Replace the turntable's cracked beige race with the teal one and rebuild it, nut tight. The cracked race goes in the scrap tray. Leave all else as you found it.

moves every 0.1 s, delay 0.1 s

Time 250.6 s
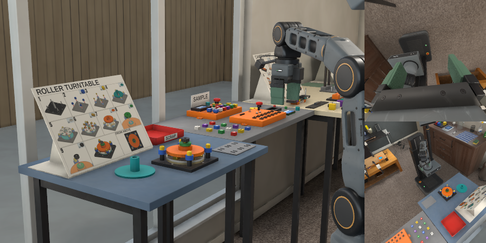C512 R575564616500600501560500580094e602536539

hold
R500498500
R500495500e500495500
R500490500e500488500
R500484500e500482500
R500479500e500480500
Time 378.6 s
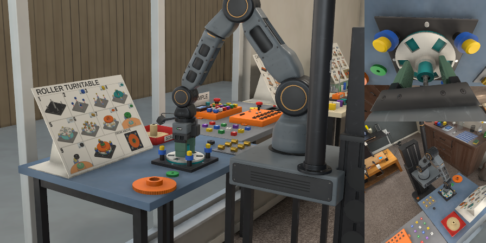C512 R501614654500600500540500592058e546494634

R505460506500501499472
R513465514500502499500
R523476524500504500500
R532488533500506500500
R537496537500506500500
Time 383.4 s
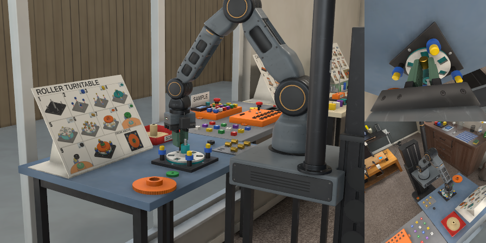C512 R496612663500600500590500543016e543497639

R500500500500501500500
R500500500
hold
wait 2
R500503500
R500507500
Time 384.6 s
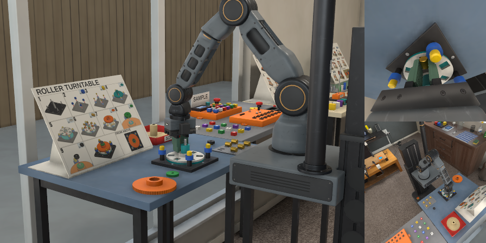C512 R496616663500600500591500542016e541499640

hold
hold
R500500500500499500510
R500500500500500500508
hold
hold
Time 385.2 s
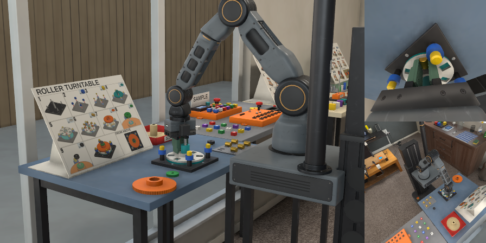C512 R496617663500600500591500542016e541499640

hold
R500498500
R500490500
R500481500
R501473501500499500500
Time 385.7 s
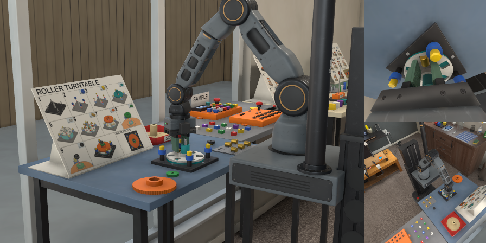C512 R496613663500600500591500542024e543497639

R504469502499498500505
R517474507499495500500
R532483512500491500500
R544492516500487500500
R550497518500485500500
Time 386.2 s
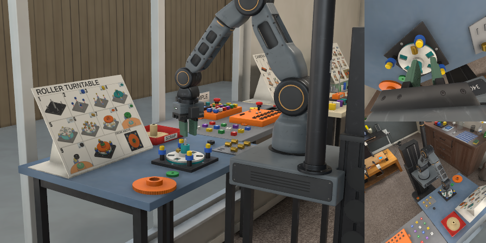C512 R508602668500600500585500553029e556490636

R553500520500484500500
R553501520500484499500
R553502520500484499500
R552506519500485500500
R546515517500487500500
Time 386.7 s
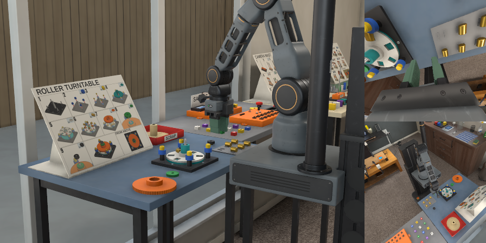C512 R536603678499600499566501575029e568486638

R537524514501489499500
R523527508501493499500
R511523504
R503513501500499499500
hold
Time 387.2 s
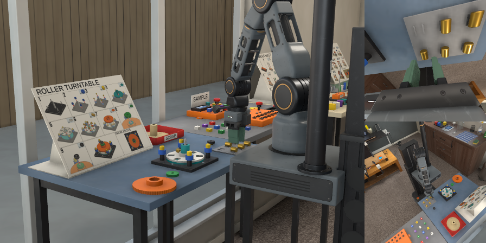C512 R547613682500600500558500582029e567490647

hold
R500500500
hold
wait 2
R499508499
R499515498
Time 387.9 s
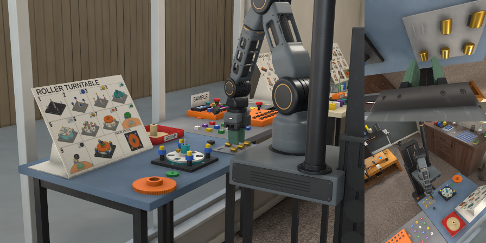C512 R547615682500600500557500582029e566490648

R499516499
R500511500500500501470
R500506500
R500503500
hold
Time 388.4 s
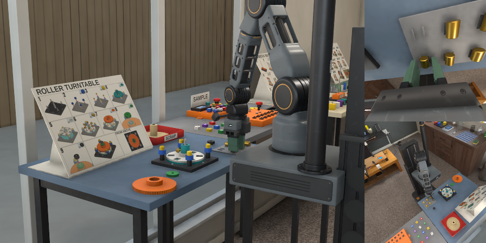C512 R546620682500600500557500582020e564493652

hold
hold
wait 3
R499493499
R496486498500499500500
R485477493500496500500
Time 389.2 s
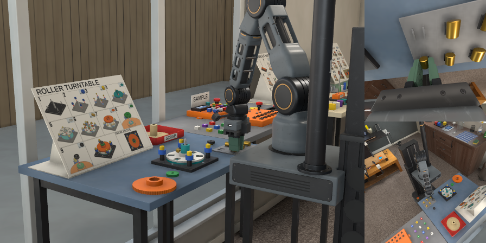C512 R546618681500600500557500582016e565491650

R474471488500494500500
R466467484500492500500
R462468482500491500500
R459472481500490500500
R456478480499489500500
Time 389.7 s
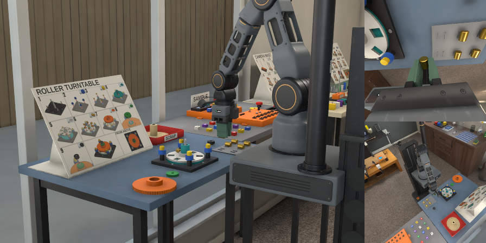C512 R531603674500600501546499589016e566486635

R454486479499487500500
R452494478499486501500
R451499477500486501500
R451501477500486500500
R453505478500487500500
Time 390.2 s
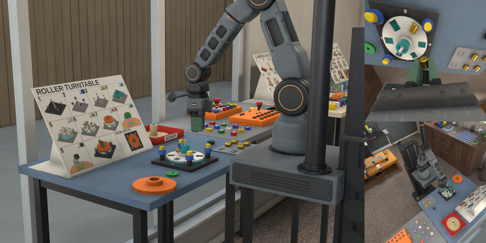C512 R506598663500600500524499597016e556489633

R459511480499488501500
R471522486499491501500
R483530493500495501500
R493530497
R498523499
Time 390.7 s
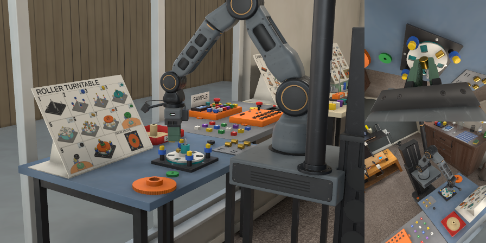C512 R491607655500600500508500600016e542496634

R500512500
R500504500
hold
hold
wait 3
R500504501
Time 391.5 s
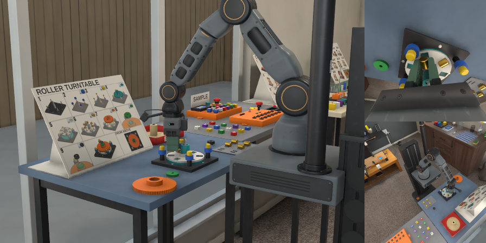C512 R490612655500600500509500600016e541497635

R500508501
R500509501500499500500
R500507500
R500507500
R500506500
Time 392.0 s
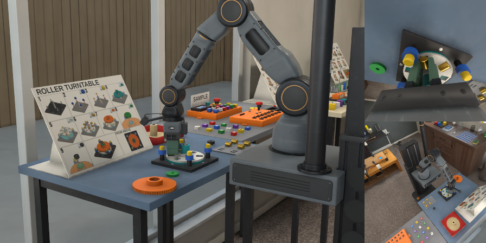C512 R490616655500600500508500600016e538499636

R500504500
hold
hold
R500501500499500500510
R500500500499500500508
hold
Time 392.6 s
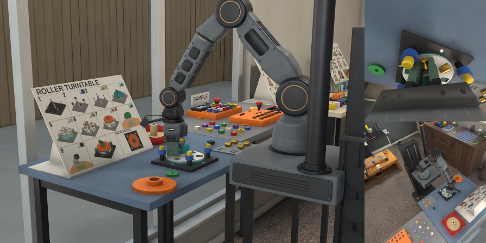C512 R490617655500600499508501600017e538500636

hold
hold
R500499500
R500492500
R500482500
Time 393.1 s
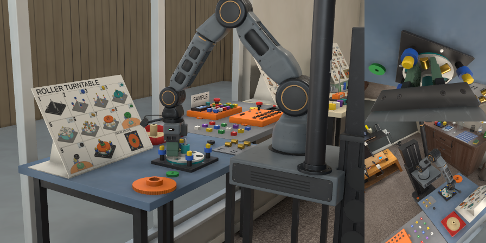C512 R490616655500600499508501600024e538499636

R501469501
R503461503500501500506
R510464510500504500500
R519474519500506499500
R529487528500509499500
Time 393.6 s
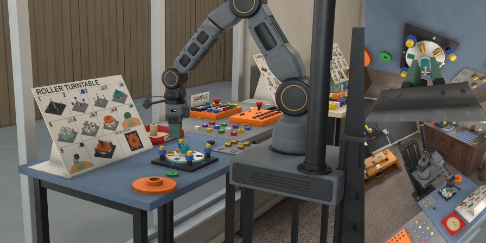C512 R495599659500600500512500599026e550491633

R536495534500511500500
R539499537500512500500
R539500537500512500500
R538500537501512499500
R539500537501512499500
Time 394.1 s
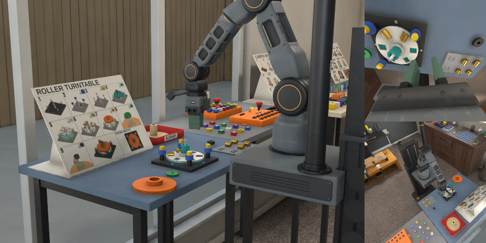C512 R514598678500600500533501594030e560489639

R539500537500512500500
R539502537500512500500
R538507537501512499500
R535514534501511499500
R528525528500509500500
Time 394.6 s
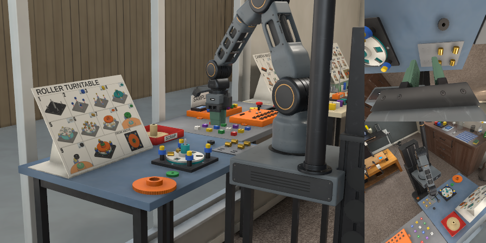C512 R534600697500600500552500585030e566490647

R520534520500506500500
R511532511501504499500
R504524504
R501512500
R500505500
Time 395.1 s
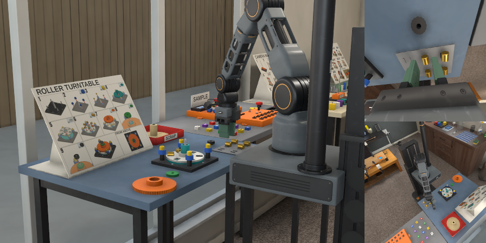C512 R540613702500600500558500582030e563496657

hold
hold
hold
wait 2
R500507500
R500514499
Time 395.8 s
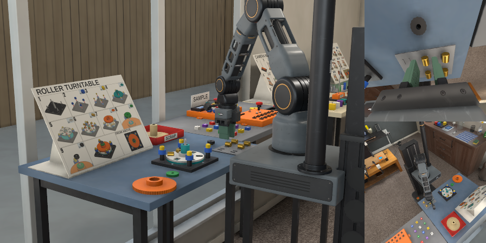C512 R540615702500600500558500582030e563497658

R500516500
R500511500500500500470
R501506500
hold
R500501500
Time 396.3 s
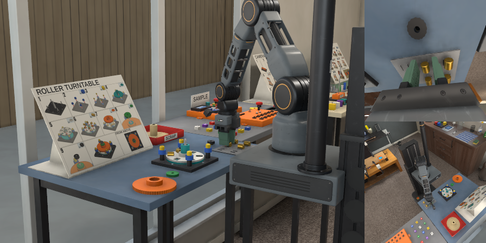C512 R540620702500600500558500582030e561499661

hold
hold
hold
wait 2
R499493498
R496486495500499500500
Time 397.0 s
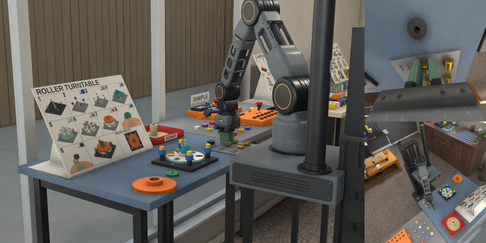C512 R540620702500600500558500582016e561499661

R486481484500496500500
R476478472499494500500
R469476464499493500500
R467476462500491501500
R466479461500483500500
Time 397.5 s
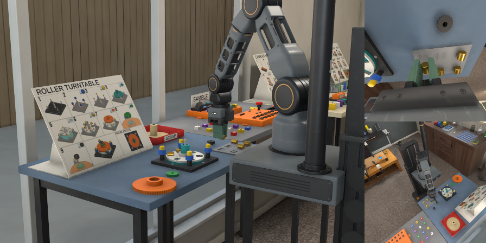C512 R529609690500600500550500587016e560492647

R467481461499474500500
R471487466499463500500
R476493472499455501500
R480497478499451501500
R483499481499450500500
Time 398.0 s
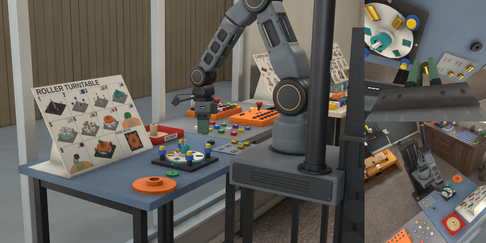C512 R514602672500600500491500600016e558489637

R485502482500451500500
R486505483500453500500
R488511486499461500500
R491518490499472500500
R496522495500485501500
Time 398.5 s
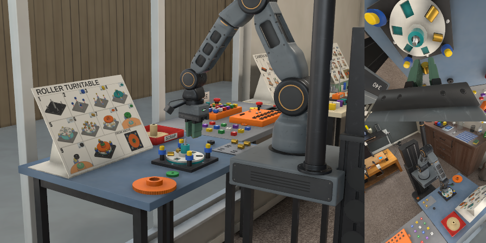C512 R507605664501600500422501563016e552491636

R499520498
R500512500
R500505500
hold
hold
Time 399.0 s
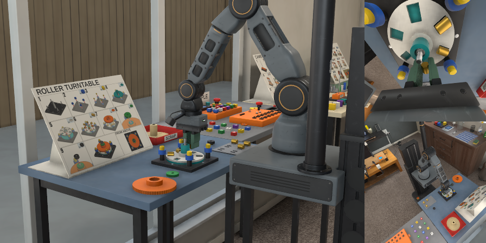C512 R506612663500600500417500556016e548494638

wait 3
R500503501
R500507501
R500508500
R500508500
R500507500
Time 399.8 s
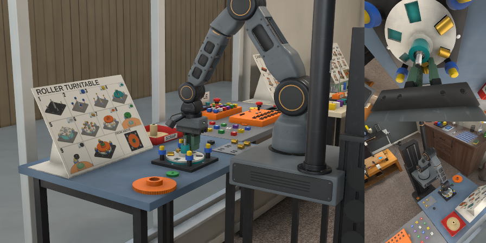C512 R506615663500600500417500556016e546495639

R500506500
hold
R500501500
hold
hold
R500500500500500500510
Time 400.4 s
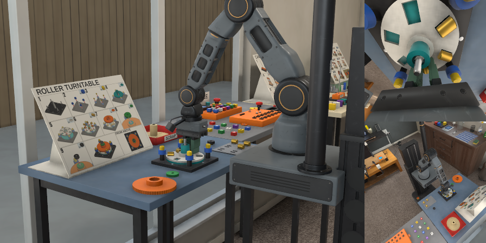C512 R506617663500600500417500556016e545496640

R500499500500500500508
hold
hold
hold
R500498500
R500490500
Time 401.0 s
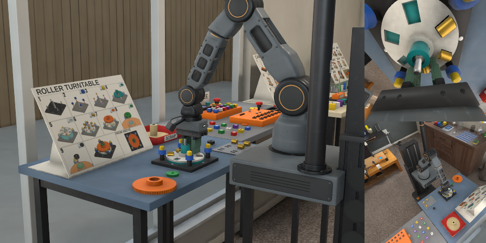C512 R506616663500600500417500556024e546496640

R500481500
R501472501500501500500
R504469503500504499506
R515475511500516499500
R528484520500529500500
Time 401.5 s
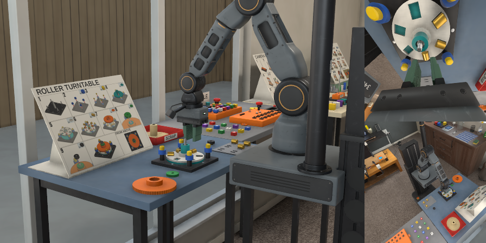C512 R509603665500600500423500564024e555490636

R539493528500539500500
R545497532500545500500
R547500533500548500500
R548501533500549500500
R547502534500549499500
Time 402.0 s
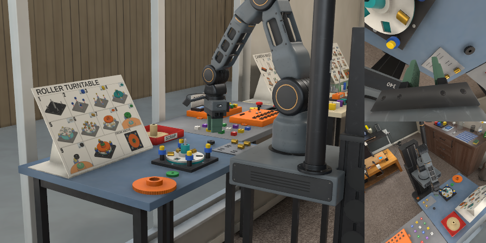C512 R532602681499600499493501600030e566487639

R546505533500547499500
R540515529500541499500
R533524523501533499500
R520527514501521499500
R509523506500509499500
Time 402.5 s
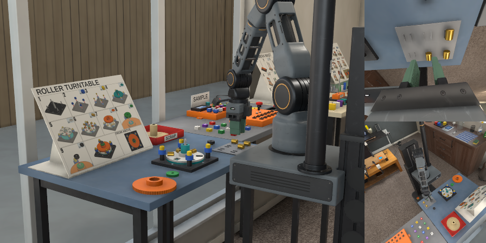C512 R551610694499600500556501583030e570491650

R502514502500502499500
hold
R500501500501500500500
hold
R500500500
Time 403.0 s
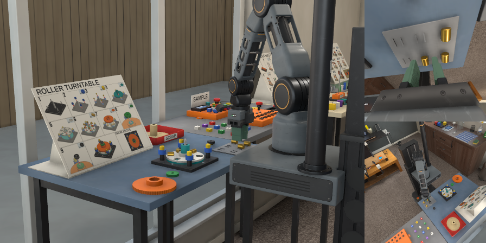C512 R551614694500600500557500582030e569492653

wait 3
R500504499
R500508497
R500512498
R500513499
R500510500
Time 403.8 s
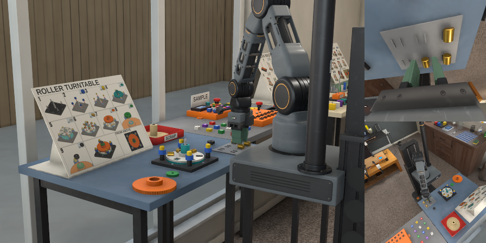C512 R551617694500600500557500582030e567494656

R500507500500500500470
hold
R500502500
hold
hold
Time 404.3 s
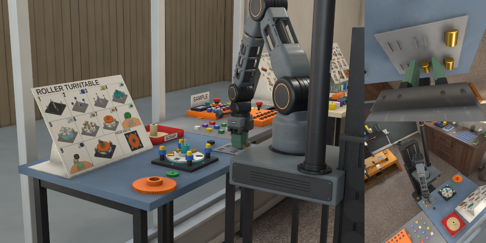C512 R551620694500600500557500582024e567495658

hold
hold
hold
hold
R499493499
R495486496500501500500
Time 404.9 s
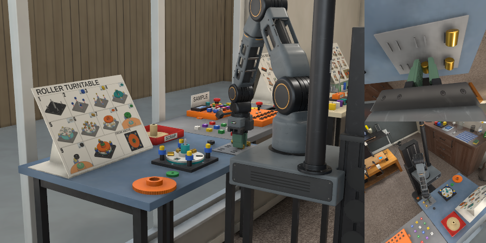C512 R551619694500600500557500582016e567495657

R485479487500503500500
R474476478500505500500
R467474472500506500500
R465474470499507500500
R463474469499509500500
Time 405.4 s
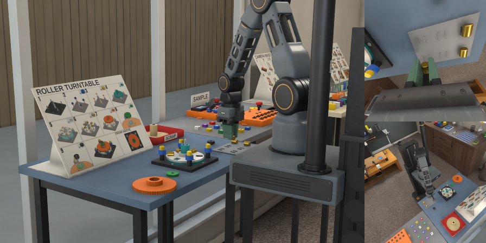C512 R538607682500600500565500576016e566488643

R462475468500513500500
R460480467500521501500
R460486466500531501500
R460493467499540500500
R462498468499545500500
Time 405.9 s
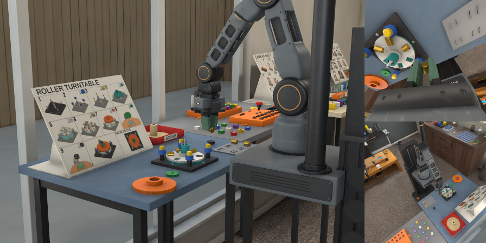C512 R517598665500600500592500540016e564486632

R462500469500547501500
R463501469500548501500
R464505469500547500500
R467510472500543500500
R476521480500531501500
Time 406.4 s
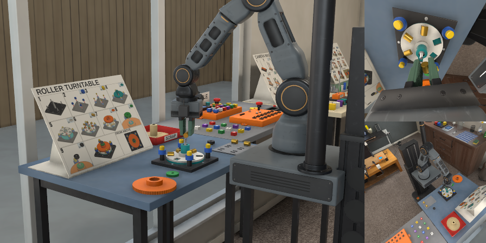C512 R499599649501600500592500460016e553489629

R486530488500519501500
R494530495500509501500
R498523499
R500513500
R500504500500500500500
